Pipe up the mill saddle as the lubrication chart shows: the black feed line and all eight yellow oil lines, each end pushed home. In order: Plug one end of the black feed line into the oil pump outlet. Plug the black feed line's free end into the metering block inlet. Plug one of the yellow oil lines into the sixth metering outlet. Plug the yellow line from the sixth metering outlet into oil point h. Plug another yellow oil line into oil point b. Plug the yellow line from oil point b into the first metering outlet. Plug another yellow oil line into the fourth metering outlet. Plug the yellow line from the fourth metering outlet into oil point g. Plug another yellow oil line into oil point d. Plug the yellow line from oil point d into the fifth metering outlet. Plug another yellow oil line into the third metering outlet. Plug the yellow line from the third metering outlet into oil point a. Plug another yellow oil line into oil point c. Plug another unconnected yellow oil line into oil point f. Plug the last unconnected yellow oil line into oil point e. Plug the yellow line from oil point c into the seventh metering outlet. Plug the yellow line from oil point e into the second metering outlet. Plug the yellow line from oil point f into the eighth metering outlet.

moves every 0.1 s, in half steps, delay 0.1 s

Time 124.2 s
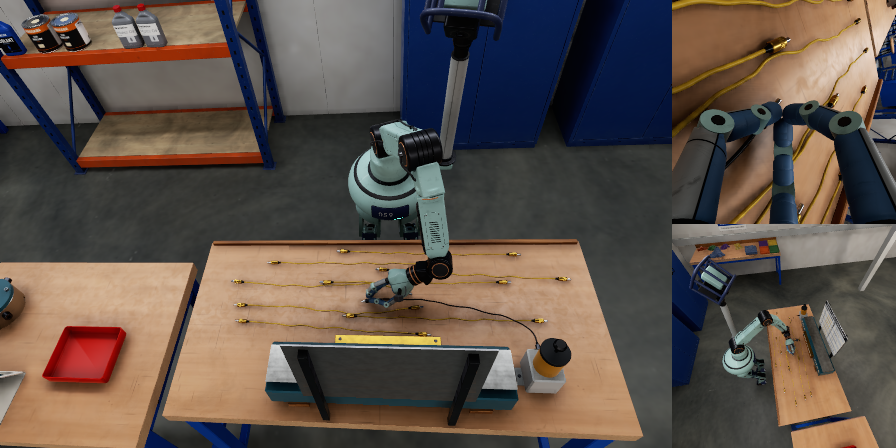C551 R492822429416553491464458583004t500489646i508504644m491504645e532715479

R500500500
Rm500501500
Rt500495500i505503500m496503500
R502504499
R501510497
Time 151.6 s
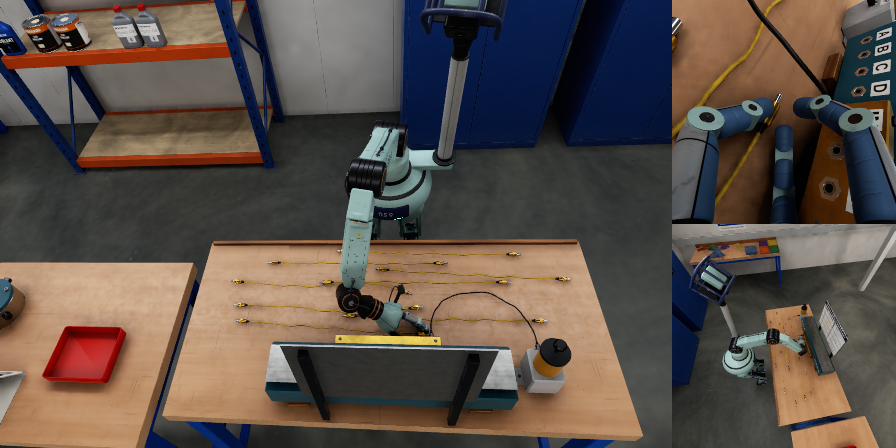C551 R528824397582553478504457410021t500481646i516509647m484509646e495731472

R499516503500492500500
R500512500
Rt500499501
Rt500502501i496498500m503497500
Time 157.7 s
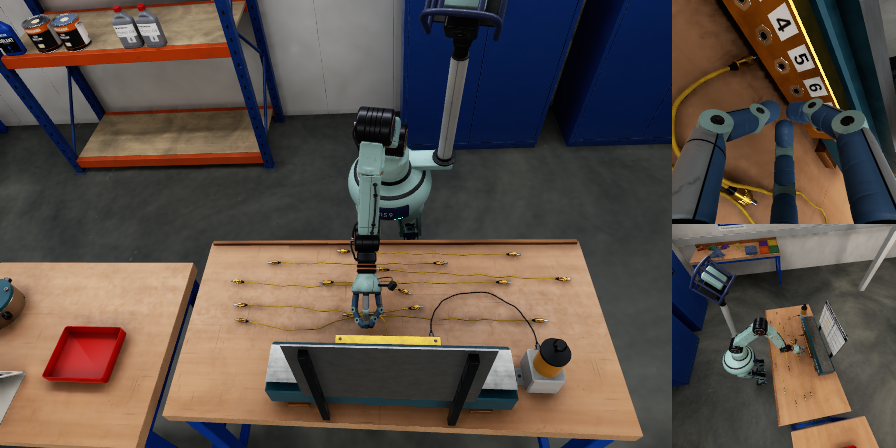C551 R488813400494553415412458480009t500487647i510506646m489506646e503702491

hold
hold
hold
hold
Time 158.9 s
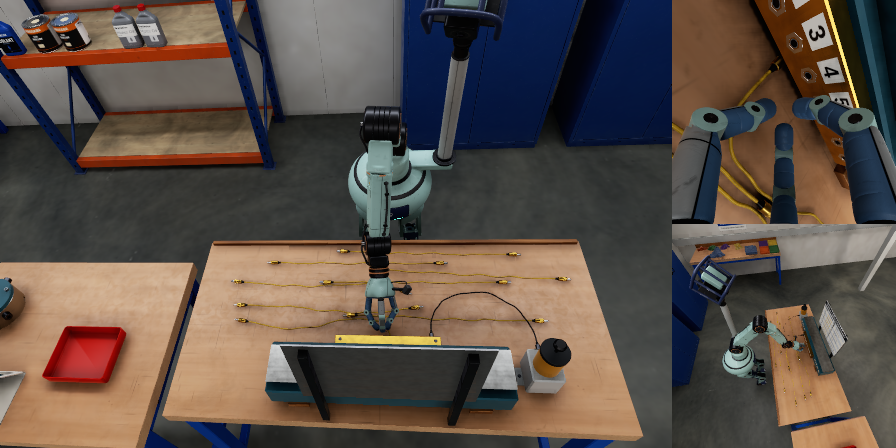C551 R500818399501566425414462466018t500483646i515509646m486508646e507701491

R527524475511496500500
R518524479506498500500
R507520485502498499500
R500516489
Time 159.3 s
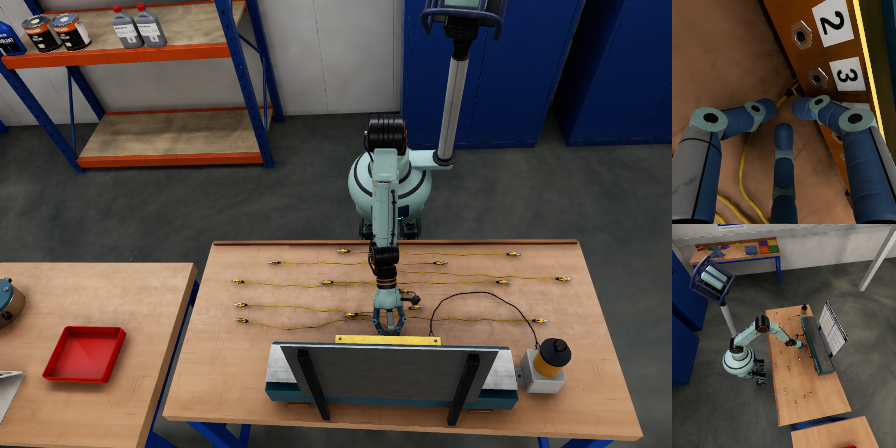C551 R506823395503571429415465461018t500483646i515509646m486508646e509705486

hold
Ri500501501
hold
hold
R500508500i501501501
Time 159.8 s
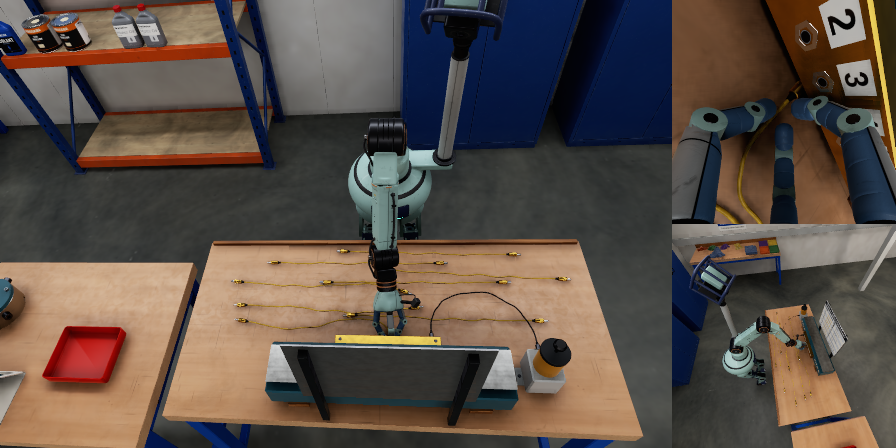C551 R506824394503570429415465461017t500483646i514508646m486508646e509707485

R499514503t500504500i497498500m504498500
R500514500i496498500
R500508500t500504500i495497500m504498500
Rt500503501i496498500m504498500
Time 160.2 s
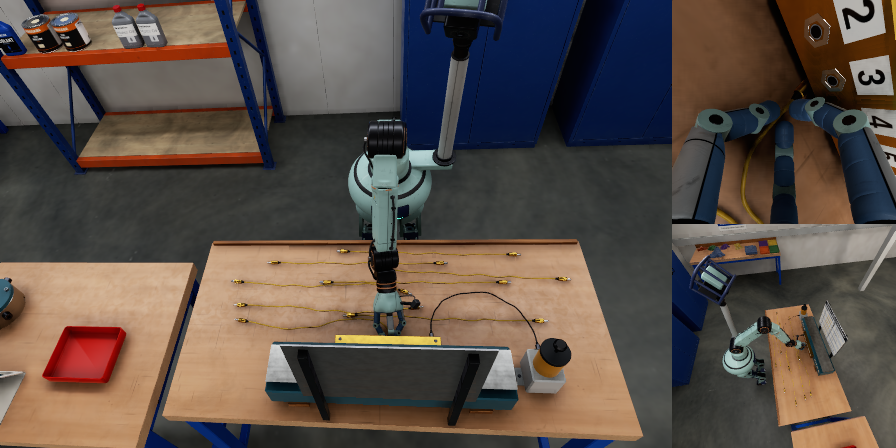C551 R506826394503570429415465461010t500488646i511507647m489507646e509708484

Rt500501500i496498498m503497498
Rt500504498i492496496m508495496
Rt500507496i489494493m511493493
Ri491495495m510494494
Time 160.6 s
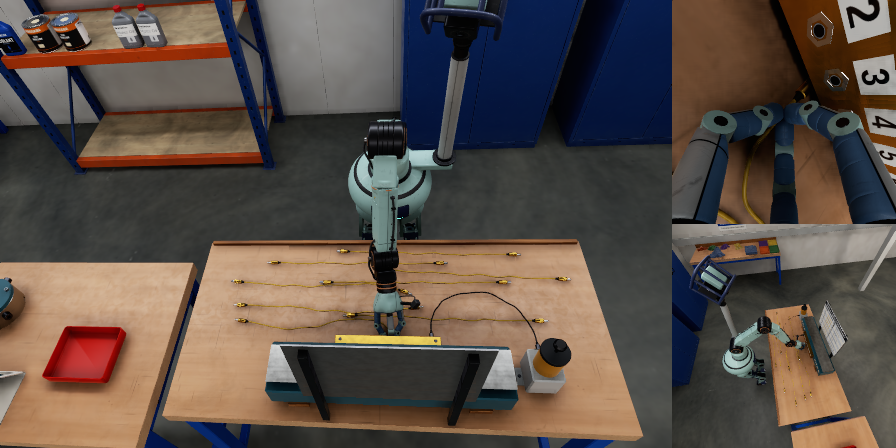C551 R506827394503570429415465461001t500491645i506504645m492505645e509708484

hold
Rt500503499i496498498m506496497
Rt500501500i499499500m503498499
hold
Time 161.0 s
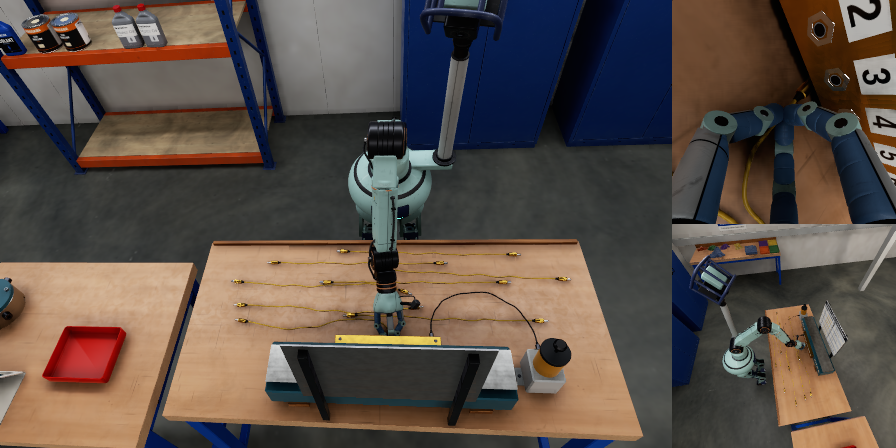C551 R506827394503571429415465461000t500492645i506503645m493504645e509708483

Ri498499499
Rm504497498
Rt500502499i497498498
R500500506500494500500m505497497
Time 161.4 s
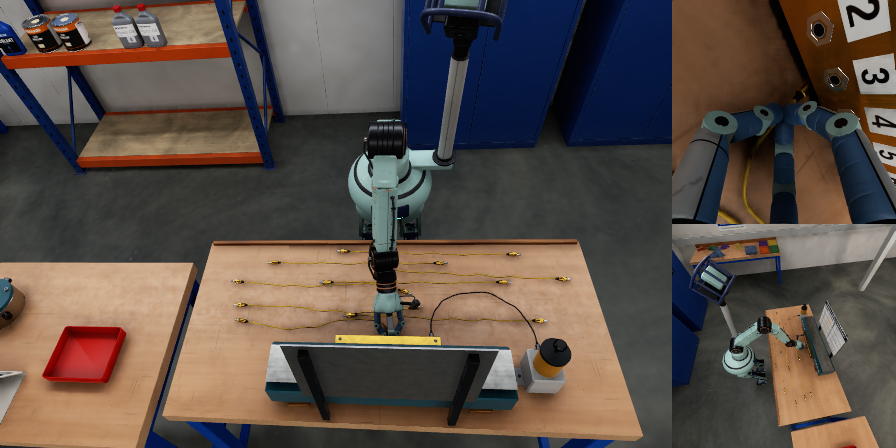C551 R506827394503570429415465461000t500491645i506504645m492505646e509708484

R497500514500488500500t500503499
R493500522500484500500i497498498
R493500528500478500500t500502499i498499499m504498498
R490500531500474500500
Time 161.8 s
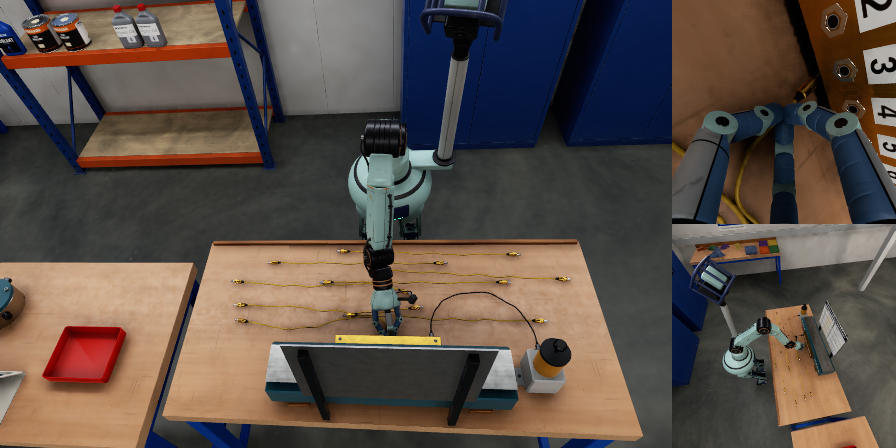C551 R505826398510570430419464453000t500491646i506503645m493505646e507707485

R486500533500470500500
R483502534502470499500t500503499i496498498m505497497
R479502535502472499500i497498498
R481500530500478500500i496498498m506497497
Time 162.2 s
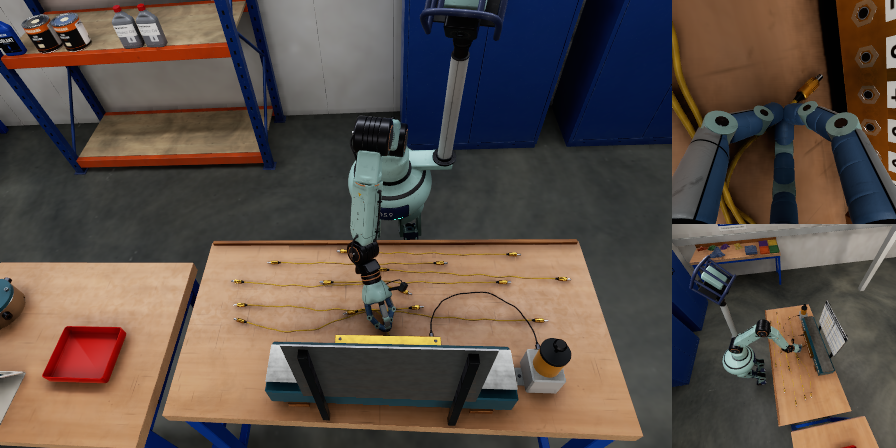C551 R502827405524571434431464437000t500491646i506504645m492505646e501706487

R486500524500482500500t500504498i495497497m507496496
R492500514t500502499i498499499m504497498
hold
hold
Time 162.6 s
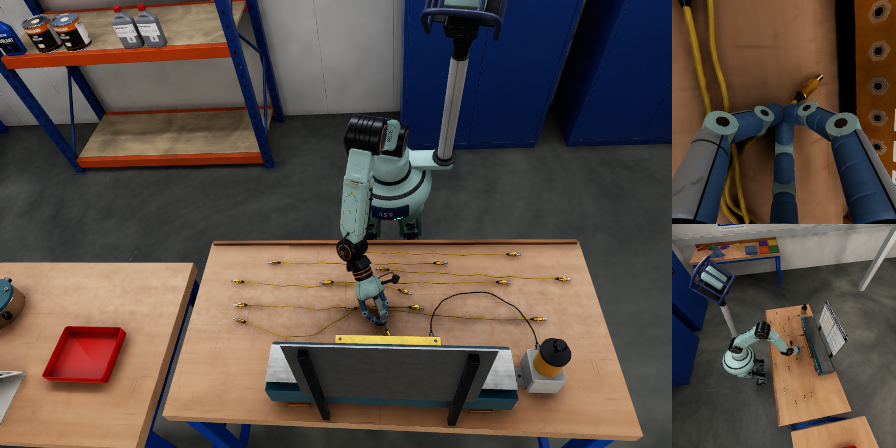C551 R500826409531571436438464430000t500491646i506504645m492505646e496706488

Rm504498498
hold
Rt500502499
hold
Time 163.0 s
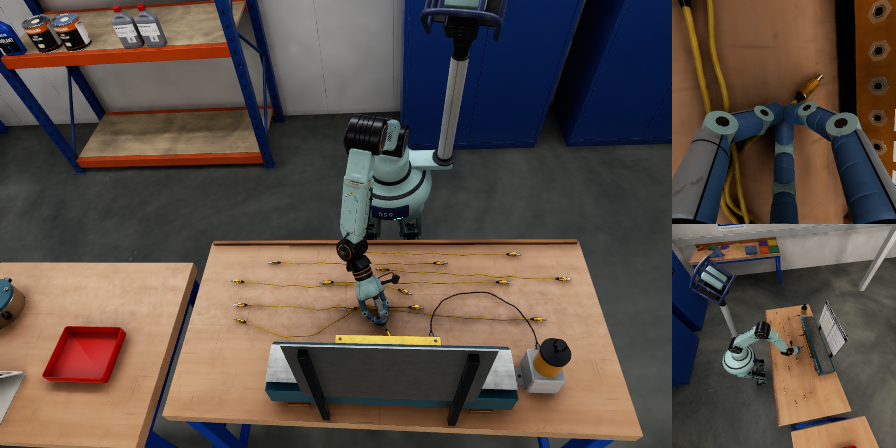C551 R500826409531571436438464430001t500491646i506504645m492505646e496706488

Rm503498498
R498498501t500499500i500500499m501499499
R497494499t500495501i505503501m497502500
R499490498t500492500i509505501m493504500
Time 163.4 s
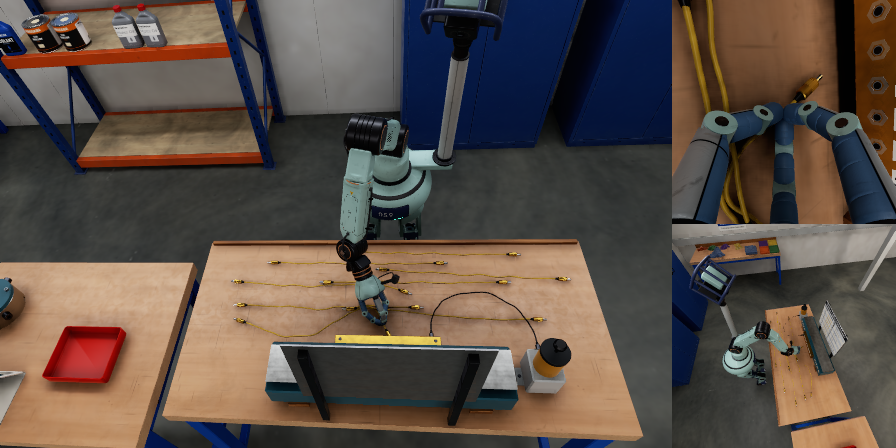C551 R500826409531571436438464430002t500490646i507504645m492505646e496706488

R502488495t500492501i509505502m492504501
R507488489497500499500t500495500i506503501m494503501
R508490482492502496500
R510496475487506494500
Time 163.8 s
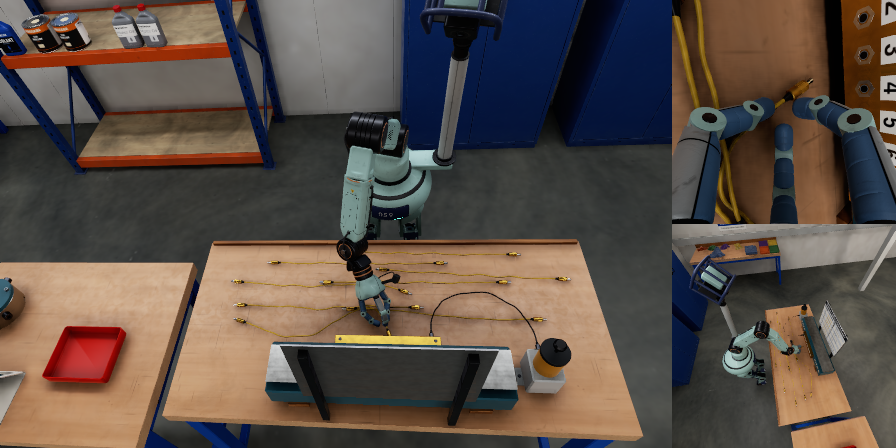C551 R500824408531569435437464431020t500482647i515509647m485509647e497705489

R513502472485506493500
R511504472486506492500
R509502478487506494500
R505500485490504497500
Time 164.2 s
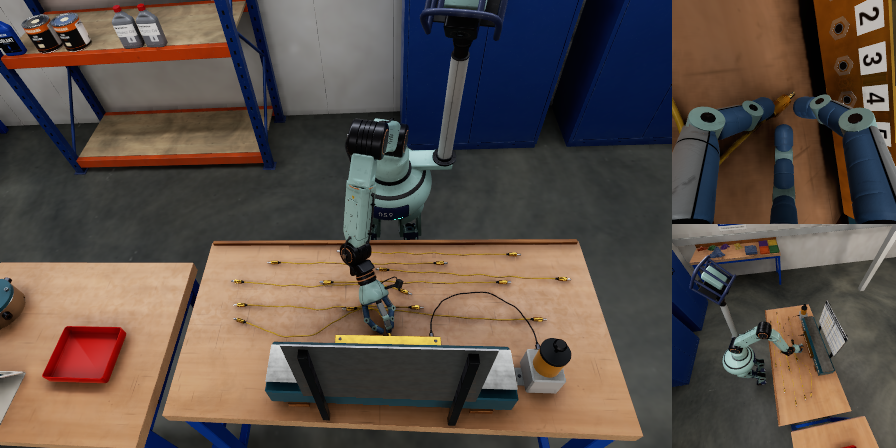C551 R503824401532561427432461438021t500481646i516509647m484509647e497708486

R503502490493504498500
R502500495
hold
hold
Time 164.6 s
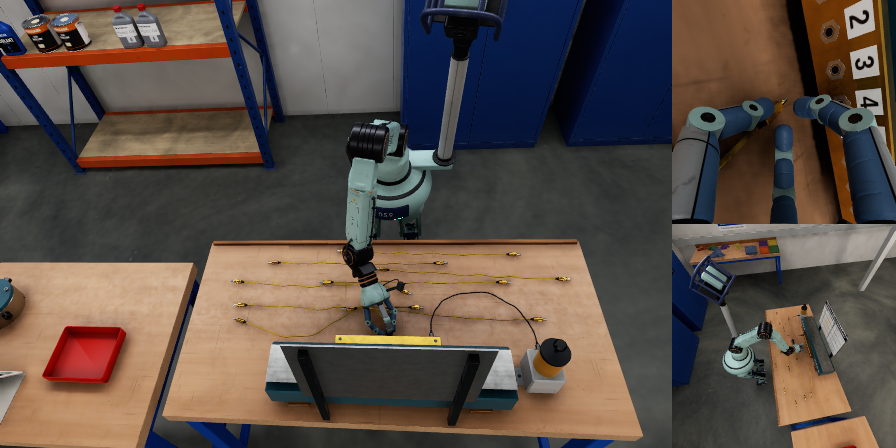C551 R503824400531558424431459441021t500481646i516509647m484509647e498710484

hold
R506508498495510498500
R508518499490520495500
R506518500492516496500
R500514500
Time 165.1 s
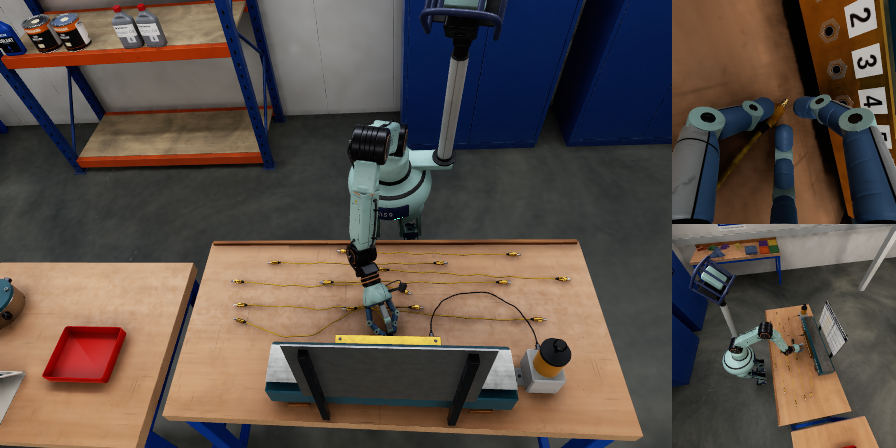C551 R504825399526554420426458448021t500481646i516509647m484509647e499712483

R499510498
R499508498t500498501
Rt500502502i495498500m502497501
hold
